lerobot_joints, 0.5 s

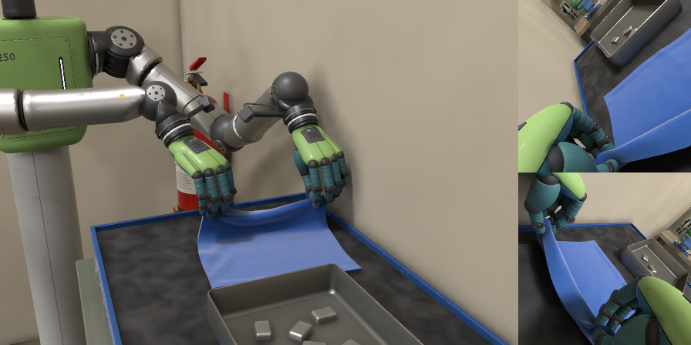R joints 82 -8 -86 65 45 -66 64, 620 214 1021, 9 8 -99, 95 29 11, 1, tips 16 42 121, 21 59 124, 4 58 124, -12 56 122, -28 57 109. L joints 44 35 -11 82 38 -78 -8, 678 391 1019, 11 8 -99, -98 19 -10, 3, tips 16 -39 123, 21 -58 125, 4 -57 124, -12 -53 122, -28 -55 109. Camera 1409 -155 1396, -82 47 -34, 50 86 -1
{"right_j1.pos": 82.4, "right_j2.pos": -8.1, "right_j3.pos": -85.9, "right_j4.pos": 65.0, "right_j5.pos": 44.6, "right_j6.pos": -66.4, "right_j7.pos": 63.8, "right_grip.pos": 1, "right_thumb_x.pos": 16.5, "right_thumb_y.pos": 42.4, "right_thumb_z.pos": 121.3, "right_index_x.pos": 21.1, "right_index_y.pos": 58.6, "right_index_z.pos": 124.2, "right_middle_x.pos": 3.9, "right_middle_y.pos": 58.3, "right_middle_z.pos": 123.7, "right_ring_x.pos": -12.4, "right_ring_y.pos": 55.7, "right_ring_z.pos": 121.8, "right_little_x.pos": -27.6, "right_little_y.pos": 57.5, "right_little_z.pos": 109.4, "left_j1.pos": 44.0, "left_j2.pos": 34.8, "left_j3.pos": -10.8, "left_j4.pos": 82.0, "left_j5.pos": 37.9, "left_j6.pos": -78.2, "left_j7.pos": -7.6, "left_grip.pos": 3, "left_thumb_x.pos": 16.4, "left_thumb_y.pos": -39.1, "left_thumb_z.pos": 123.1, "left_index_x.pos": 21.2, "left_index_y.pos": -57.9, "left_index_z.pos": 125.0, "left_middle_x.pos": 3.9, "left_middle_y.pos": -56.8, "left_middle_z.pos": 124.1, "left_ring_x.pos": -12.3, "left_ring_y.pos": -53.5, "left_ring_z.pos": 121.7, "left_little_x.pos": -28.1, "left_little_y.pos": -55.1, "left_little_z.pos": 109.4}

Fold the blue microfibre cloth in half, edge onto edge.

{"right_j1.pos": 82.5, "right_j2.pos": -7.9, "right_j3.pos": -84.5, "right_j4.pos": 53.3, "right_j5.pos": 44.3, "right_j6.pos": -57.0, "right_j7.pos": 63.3, "right_grip.pos": 0, "right_thumb_x.pos": 16.5, "right_thumb_y.pos": 52.1, "right_thumb_z.pos": 117.3, "right_index_x.pos": 20.7, "right_index_y.pos": 50.7, "right_index_z.pos": 121.3, "right_middle_x.pos": 4.1, "right_middle_y.pos": 56.0, "right_middle_z.pos": 122.8, "right_ring_x.pos": -12.4, "right_ring_y.pos": 55.6, "right_ring_z.pos": 121.8, "right_little_x.pos": -27.6, "right_little_y.pos": 57.4, "right_little_z.pos": 109.4, "left_j1.pos": 55.0, "left_j2.pos": 28.4, "left_j3.pos": -12.8, "left_j4.pos": 64.3, "left_j5.pos": 39.4, "left_j6.pos": -72.8, "left_j7.pos": -12.7, "left_grip.pos": 0, "left_thumb_x.pos": 16.4, "left_thumb_y.pos": -46.4, "left_thumb_z.pos": 120.7, "left_index_x.pos": 20.9, "left_index_y.pos": -53.1, "left_index_z.pos": 123.3, "left_middle_x.pos": 4.0, "left_middle_y.pos": -55.7, "left_middle_z.pos": 123.7, "left_ring_x.pos": -12.3, "left_ring_y.pos": -52.3, "left_ring_z.pos": 121.7, "left_little_x.pos": -28.0, "left_little_y.pos": -55.1, "left_little_z.pos": 109.4}
